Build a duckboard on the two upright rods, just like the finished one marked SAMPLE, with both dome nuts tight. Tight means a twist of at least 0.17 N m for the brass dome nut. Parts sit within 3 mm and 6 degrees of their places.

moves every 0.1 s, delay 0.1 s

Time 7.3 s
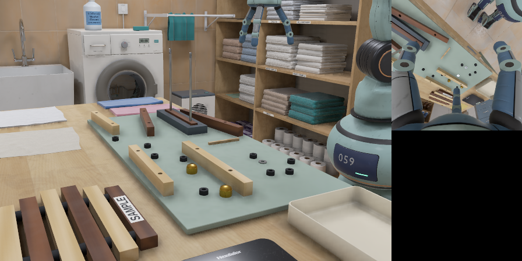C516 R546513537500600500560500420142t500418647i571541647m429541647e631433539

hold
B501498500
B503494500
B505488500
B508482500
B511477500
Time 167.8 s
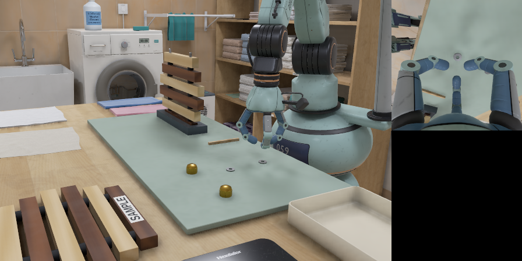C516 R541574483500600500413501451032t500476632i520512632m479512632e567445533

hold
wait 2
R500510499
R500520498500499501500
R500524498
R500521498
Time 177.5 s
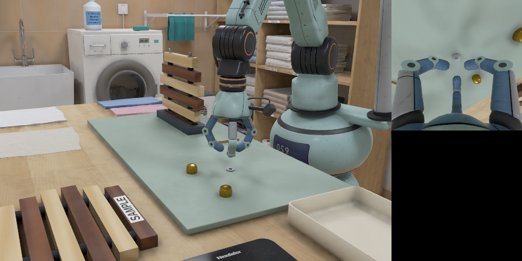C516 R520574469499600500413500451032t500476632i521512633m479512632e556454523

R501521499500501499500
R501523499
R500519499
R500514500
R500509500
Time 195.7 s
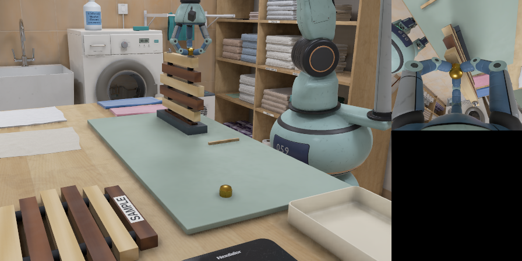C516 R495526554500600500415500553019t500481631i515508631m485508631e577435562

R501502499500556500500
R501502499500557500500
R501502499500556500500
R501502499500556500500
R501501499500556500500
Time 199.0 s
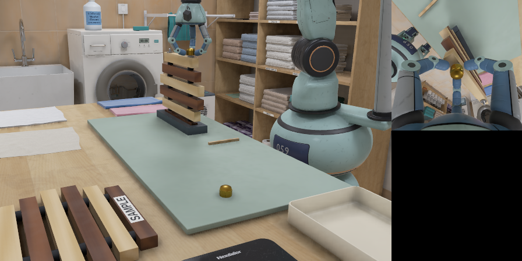C516 R495526554500600500413500549031t500476632i520512633m480512632e577435562

R500500500500445500500
R500500500500445500500
R500500500500444500500
R500499500500444500500
R500499500501445500500
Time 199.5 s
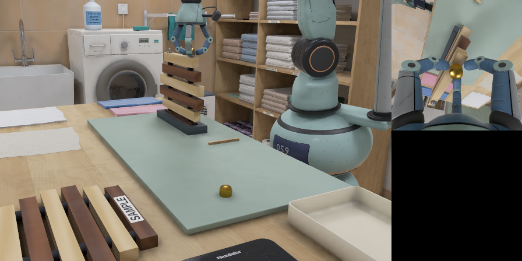C516 R495526554500600499414499449031t500476632i520512633m480512632e578435562

R500499500501445500500
R500499500500444500500
R500500501500445500500
R500500501500445500500
R500500500500445500500
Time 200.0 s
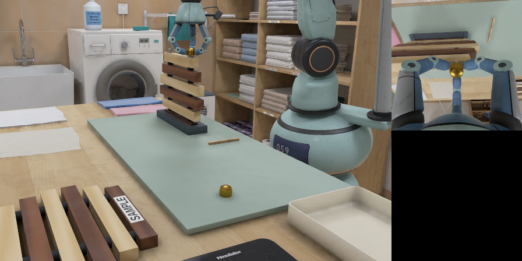C516 R495525554500600500500500400031t500476632i520512633m480512632e578435562

R500500500500445500500
R500500500501445500500
R500500500501444500500t500506500i495497500m504497500
R500500500500444500500
R500500500499449500500m504497500
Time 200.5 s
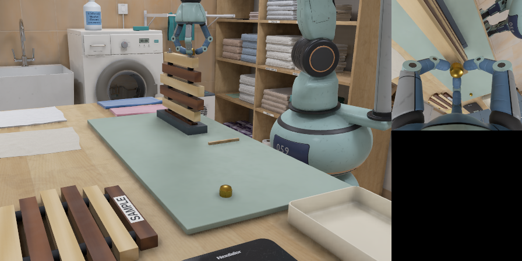C516 R495525554500600500587500450026t500479632i518511633m481511633e577435562

R500500500500469500500t500499500m504498500
R500500500500489500500m501500500
R500500500500498500500t500501498i496498497m503499497
Rt500504498i493496496m505497496
hold
hold
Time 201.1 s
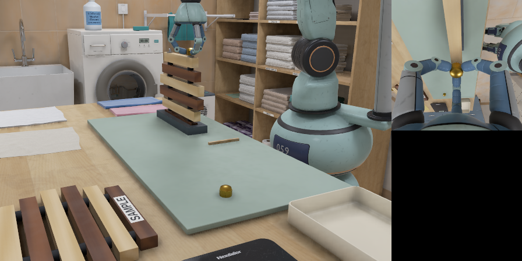C516 R495525554500600500599500487020t500481632i515509632m484509632e577435562

R500500500500523500500t500503498m506497497
R500500500500547500500t500504498
R500500500500555500500i494497496
R500500500500556500500t500504498i493496496m507496496
R500500500500555500500t500505498i492496495
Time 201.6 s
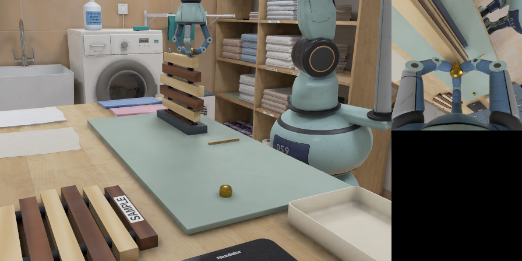C516 R495525554500600500571500429020t500481632i515508632m485509632e577435562

R500499500500556500500
R500499500500555500500
R500500500500556500500
R500500500500556500500
R500500500500555500500
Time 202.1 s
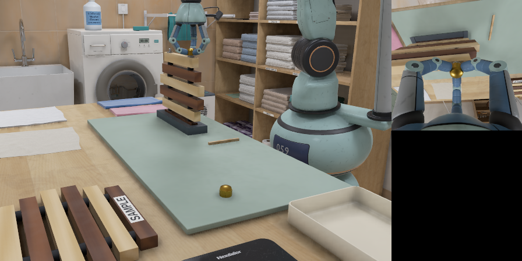C516 R495525554500600500474500403019t500482632i515508632m485509632e578435562

R500500500500556500500
R500500500500555500500
R500499500499555500500
R500499500499555500500
R500499500500556500500
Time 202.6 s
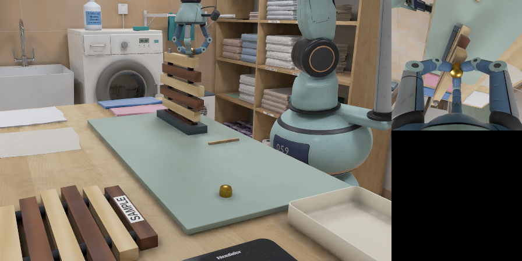C516 R495525554500600500404500473019t500482632i515508632m485509632e577435562

R500499500500556500500
R500500500500556500500
R500500500500555500500
R500499500500555500500
R500500500500556500500
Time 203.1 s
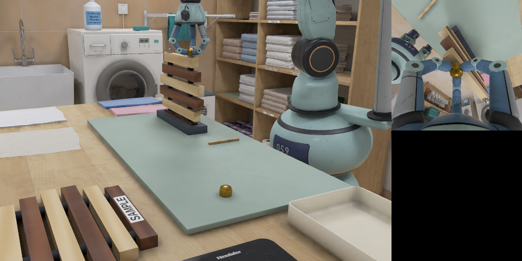C516 R495525554500600500429500570019t500482632i515509632m485509632e577435562

R500500500500556500500
R500499500500555500500
R500499500500555500500
R500500500500556500500
R500500500501556500500
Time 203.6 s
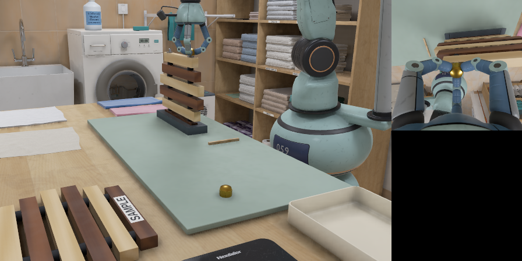C516 R495525554500600500525500597019t500482632i515508632m485509632e577435562

R500499500501555500500t500505497i492497496m507495496
R500499499500556500500
R501499499500552500500t500504498i494498497m505496497
R501500500500532500500t500501499i498499499m502499499
R500500500500512500500t500499500i501500500m499501500
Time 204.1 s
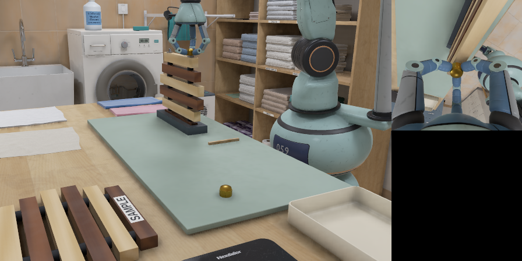C516 R495525554500600500594500534020t500482632i515509633m485509632e577435562

Rt500497500i503501500m497502500
Rt500495500i504502500m496502500
hold
Rt500498500
Ri501501500m498501500
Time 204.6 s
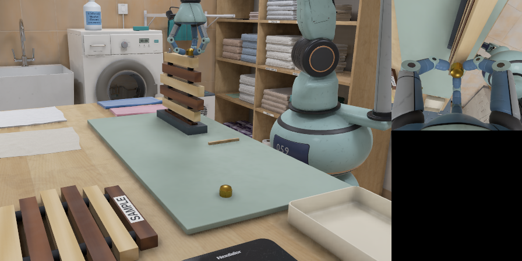C516 R495525554500600500596500529030t500476632i520511633m481511633e577435562

hold
Ri501501500
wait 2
R500500500500477500500
R501500500500454500500
R500500500500446500500
R500500500500444500500
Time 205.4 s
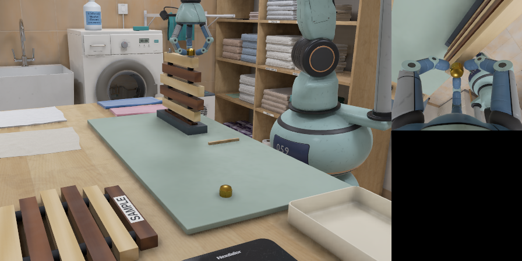C516 R495525554500600500574500567032t500476632i521512633m479512633e577435562

R499500500500444500500
R499500500500445500500
R500500500500445500500
R501500500499444500500
R500500500499444500500
